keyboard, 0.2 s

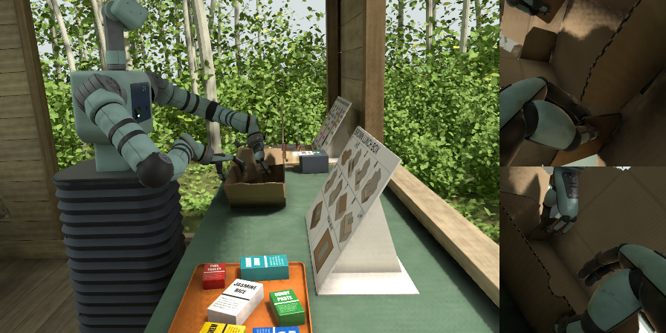R -74 360 1343, 36 92 12, 88 -38 28, 51, tips 13 7 104, 18 71 105, 3 71 105. L 44 386 1480, 40 90 14, -3 -14 99, 0, tips 13 -35 104, 18 -44 105, 3 -44 104. Base. Camera 434, -1 24 97, 100 6 0

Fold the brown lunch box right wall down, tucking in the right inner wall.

R> d14 r2 s1 k1 j4 x1
